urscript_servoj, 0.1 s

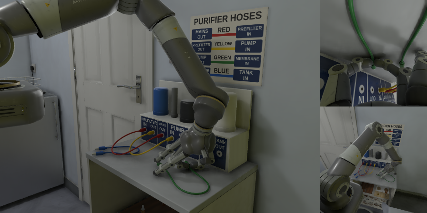R joints 7 62 -26 95 -96 -64 -29, 593 -135 7, 11 42 -90, -89 45 10, 2, tips 0 -15 157, 30 116 164, 0 10 160, -30 107 170. Torso joints 830. Camera 40 -728 394, 57 79 -21, 81 -59 0
servoj([0.1196, 1.0779, -0.4520, 1.6594, -1.6812, -1.1123, -0.5104])
rq_move(252)
set_thumb([0.000, -0.015, 0.157])
set_index([0.030, 0.116, 0.164])
set_middle([0.000, 0.010, 0.160])
set_ring([-0.030, 0.107, 0.170])
set_torso([0.830])

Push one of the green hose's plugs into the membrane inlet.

servoj([0.1131, 1.0447, -0.4584, 1.6913, -1.6749, -1.1017, -0.5098])
rq_move(254)
set_thumb([0.000, -0.009, 0.154])
set_index([0.030, 0.107, 0.170])
set_middle([0.000, -0.001, 0.154])
set_ring([-0.030, 0.103, 0.172])
